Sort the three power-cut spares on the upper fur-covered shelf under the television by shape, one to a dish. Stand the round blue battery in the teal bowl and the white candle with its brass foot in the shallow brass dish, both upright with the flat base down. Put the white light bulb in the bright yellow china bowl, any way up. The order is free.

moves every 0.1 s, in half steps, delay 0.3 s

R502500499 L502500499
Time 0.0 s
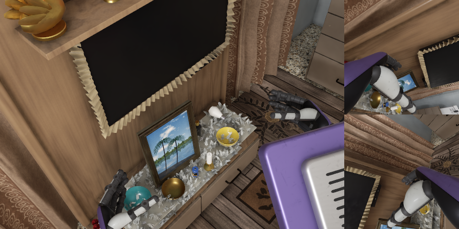C550 R599780496404490527523534591168t526482716i537682718m507683719r478684713l451681680e728823352 L450785402564482575572479434168t526518716i537318718m507317719r478316713l451319680e457808207

hold
Ri501500500m501500500r500482502l500496502
Ri503500500m502500500r501428488l503461511
Ri504500500m503500500r503399448l510407492
Rm503500500r504418408l513397443
Rr504465428l508439421
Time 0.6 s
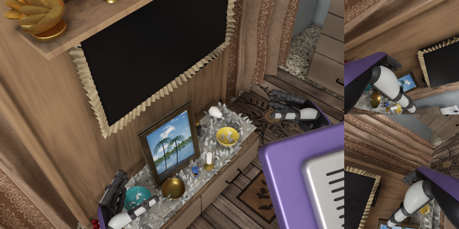C550 R599780496404491527523534591168t526482716i538682718m508683719r478669714l451676682e728823352 L451785402564482575572479434168t526518716i537318718m507317719r478316713l451319680e457808207

Rr501494468l502486442
R500502500l500501480
Rt500501500i501498501m500499500r500501493l501502491
R497508503501500498500t500509502i500488501m500491500
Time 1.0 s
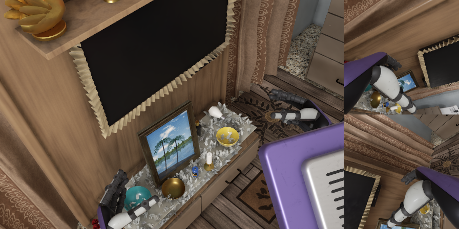C550 R600780496404491527523534591168t526481716i541682718m511683719r482569624l463565619e728823352 L451785402564482575572479434168t526518716i537318718m507317719r478316713l451319680e457808207

R491516510500500494500t500514502i500486501m500488500
R477532522498502487500t500513501i500489500m500488500
R463548535496504478500t500508500i500490499m500488500
R453560545494506471500i500489500m500488500
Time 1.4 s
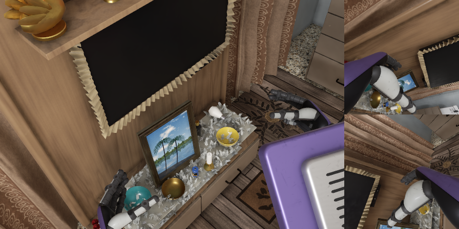C550 R599781497404492527523533591162t526486717i541672720m511677719r483570617l463568604e728823352 L451785402564482575572479434168t526518716i537318718m507317719r478316713l451319680e457808207

R450564548491506466500i500489500m500488500e431526599
R451560546492506462500t500504498i500488500m500488500e435516608
R452558544492506462500t500510500i500489500m500488500
R452554542490504462500t500512500i500489500m500488500
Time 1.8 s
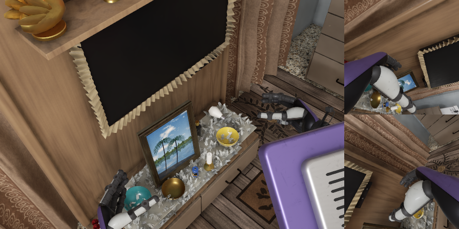C550 R590794505405510530531532589135t527498719i541658719m511661719r483570616l463568604e718828362 L451785402564483575572479434168t526518716i537318718m507317719r478316713l451319680e456808207

R452554542490504462500t500511500i500488500m500488500
R452554542492504462500t500511500i500488500m500488500e425492611
R452554542492504462500t500511500i500488500m500488500e423488606
R452554542492504462500t500511500i500490500m500488500e416484602
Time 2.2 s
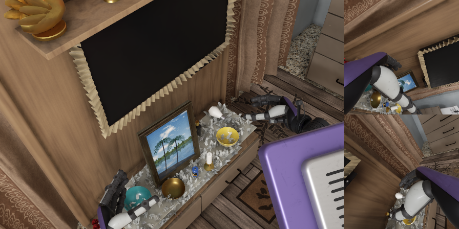C550 R580808516413537532543527586109t526509718i541643720m511645719r483570616l463568604e706831381 L451785402564483575572479434168t526518716i537318718m507317719r478316713l451319680e456808207

R450554542492504462500t500511500i500495500m500495500e409480596
R448558543492504462500t500511500i500497500m500496500e403476590
R447560545492504464500t500511500m500498500e396472584
R445562546492504464500t500500499i500498500r500500499e392470575
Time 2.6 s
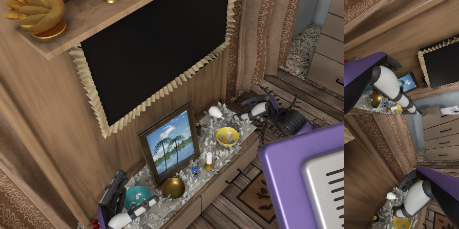C550 R570822525428561533553518583079t526523718i541628720m511629719r483570616l463568604e691829401 L451785402564483575572479434168t526518716i537318718m507317719r478316713l451319680e456808207

R444564548491504466500t500505499i500496499m500495499r500501497l500500498e390466568
R450558542494504471500t500504500i501500500m500499500r500500499l500500501
R459548532496502480500i500501500m500501500l500500501
R471534521500500487500i500501500m500501500
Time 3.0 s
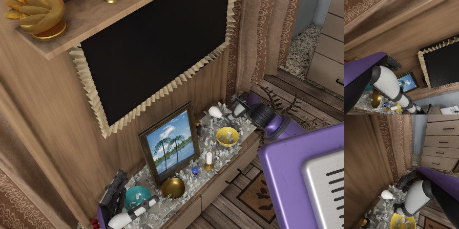C550 R559837536450581531560507580068t526532717i541626719m511626719r483570616l463568604e671824417 L450785402564483575572479434168t526518716i537318718m507317719r478316713l451319680e456807207

R482522511500500494500t500501500i500501500m500501500
R490514505
R496508501
R501506498502500501500
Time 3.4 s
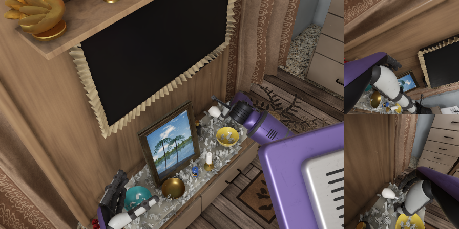C550 R552847543464589528562500578062t527537718i541625719m511626719r483570615l462568604e654819426 L451785402564483575572479434168t526518716i537318718m507317719r478316713l451319680e456808207

hold
hold
R501502498499500502500
R500500500
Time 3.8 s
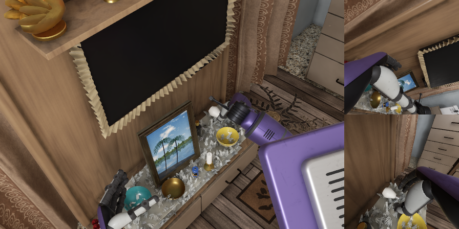C550 R551848544465589529563499578063t527537718i542626719m511626719r483570615l462568604e652818426 L450785402564483575572479434168t526518716i537318718m507317719r478316713l451319680e457808207

R498506506
R495516517
R491532531
R488546540e470484518
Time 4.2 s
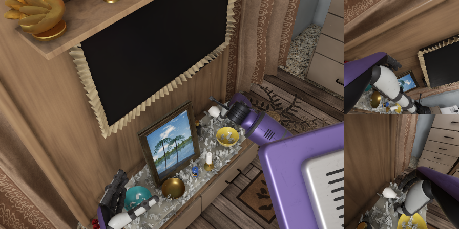C550 R551848544464589529563500578063t527537718i542626719m511626719r483570615l462568604e652818426 L451785402564482575572479434168t526518716i537318718m507317719r478316713l451319680e457808207

R489548538501502502500e470484516
R495542526
R498530514
R500520508
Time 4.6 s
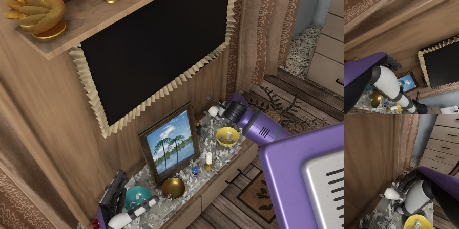C550 R549857551465590527563501578063t527537718i542626719m511626719r483570615l462568604e649817428 L451785402564483575572479434168t526518716i537318718m507317719r478316713l451319680e456808207

R499512504502502501500
hold
R501500498
hold
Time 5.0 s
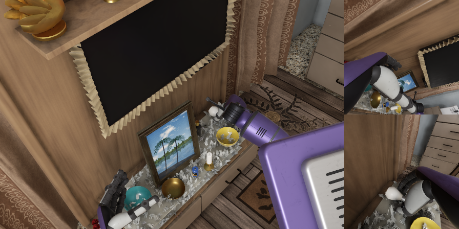C550 R548863555464589528563501578063t527537718i542626719m511626719r483570615l462568604e647816429 L451785402564483575572479434168t526518716i537318718m507317719r478316713l451319680e456808207

hold
hold
hold
Rt499505500i500496500m500496500
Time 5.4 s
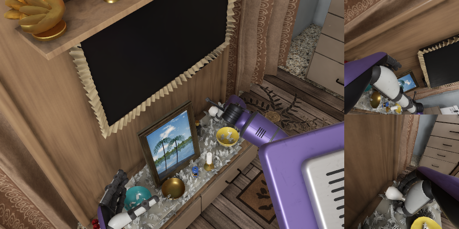C550 R548864555465589528564501577063t527537718i542626719m511626719r483570615l462568604e647816429 L451785402564483575572479434168t526518716i537318718m507317719r478316713l451319680e457808207

hold
Rt500504500i500495500m500495500
Rt500504500i500496500m500496500
Ri500496500m500496500
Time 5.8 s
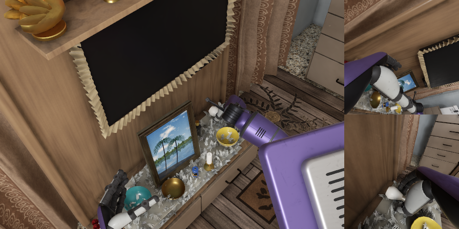C550 R548863555464589529564501577058t526540717i542624719m511624719r483570615l462568604e647816429 L451785402564483575572479434168t526518716i537318718m507317719r478316713l451319680e457808207

Rt500504500i500495500m500496500
Rt500504500i500495500m500496500
Rt500504500i500495500m500496500
Rt500504500i500495500m500496500
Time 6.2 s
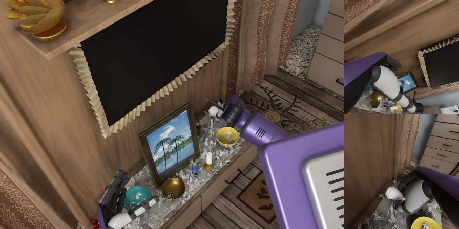C550 R548863555464589529564501577048t526544718i542618719m511618719r483570615l462568604e647816429 L451785402564482575572479434168t526518716i537318718m507317719r478316713l451319680e457808207

Rt500504500i500495500m500496500
Rt500499500i499500500m500496500
Rt500499500i500501500m500496500
Rm500496500
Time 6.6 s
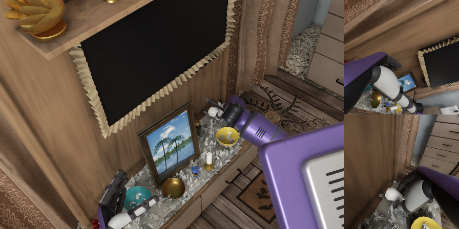C550 R548863555464589529564501577038t526549718i542612720m511613719r483570615l462568604e647816429 L451785402564482575572479434168t526518716i537318718m507317719r478316713l451319680e457808207

Rm500496500
Rm500496500
Rm500496500
Rm500495500
